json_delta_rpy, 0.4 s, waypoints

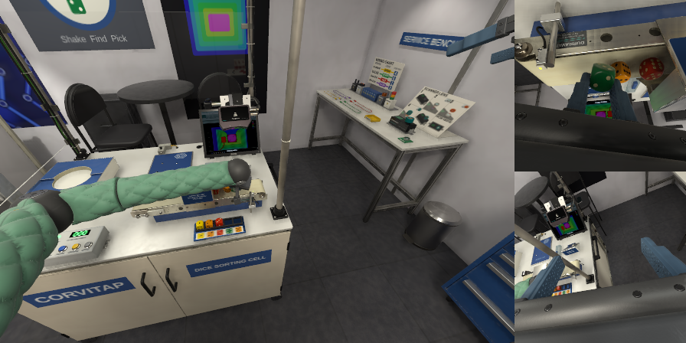R 506 -538 1545, 87 5 -49, -2 -99 -14, 110. L 789 -52 1020, 56 3 -83, 26 94 21, 29. Base. Camera 146 -22 1603, 77 -15 -62, -19 -98 0

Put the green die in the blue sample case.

{"right": {"position": {"x": 1.1, "y": -1.4, "z": -0.9}}, "left": {"position": {"x": -53.9, "y": 31.3, "z": -33.3}, "rotation": {"roll": -12.7, "pitch": -30.7, "yaw": 10.6}, "grip": 0.00}}
